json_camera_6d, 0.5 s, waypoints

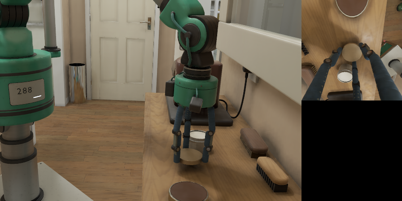R 98 133 787, -5 95 31, -81 14 -57, 67. Camera 397, 4 -95 -30
{"arm": {"position": [0.098, 0.133, 0.787], "rotation": [0.587, 0.276, -0.761, -0.808, 0.145, -0.571], "gripper": 0.067}}

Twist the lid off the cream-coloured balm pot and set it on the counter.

{"arm": {"position": [0.097, 0.155, 0.792], "rotation": [0.587, 0.269, -0.764, -0.809, 0.144, -0.571], "gripper": 0.057}}
